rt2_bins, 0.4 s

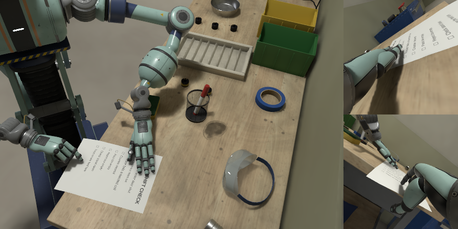R 445 34 897, 35 41 -84, 55 63 54, 42, tips 15 8 125, 15 85 126, 6 43 74, -10 40 66. L 504 263 862, 25 -4 -97, -93 27 -25, 30, tips 56 -104 74, 27 -144 96, 4 -155 101, -17 -145 98. Camera 1098 95 1830, -58 27 -77, 40 92 2

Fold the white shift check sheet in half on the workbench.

0 145 140 128 128 128 133 148 128 129 128 128 125 128 128 128 128 128 128 128 128 128 128 128 128 128 184 128 128 128 128 128 128 128 129 128 128 128 128
